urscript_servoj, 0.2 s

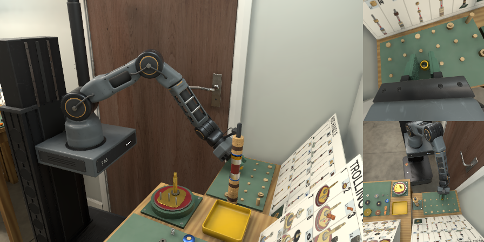R joints -22 54 92 -120 32 -35, 667 151 53, 81 -17 -56, -21 -98 0, 25. Torso joints 430. Base. Camera 761 -742 567, -33 87 -37, 93 36 1
servoj([-0.3819, 0.9454, 1.6140, -2.0939, 0.5606, -0.6110])
rq_move(188)
set_torso([0.430])
set_base([0.000, 0.000, 0.0000])

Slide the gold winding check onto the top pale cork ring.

servoj([-0.3500, 0.8183, 1.6823, -1.9834, 0.5445, -0.7215])
rq_move(255)
